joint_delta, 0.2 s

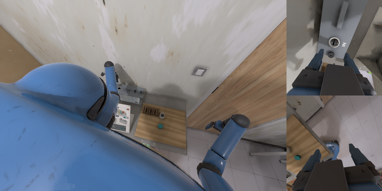R joints 4 20 92 0 -112 -4, 547 -251 216, 0 0 -100, 0 -100 0, 94. L joints 52 37 63 0 -100 -113, 426 664 210, 0 0 -100, -87 -49 0, 68. Torso joints 841. Base. Head 38 55. Camera 87 45 936, 45 35 -82, 62 -79 0

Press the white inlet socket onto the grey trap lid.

L463451580500468529500 B500500500
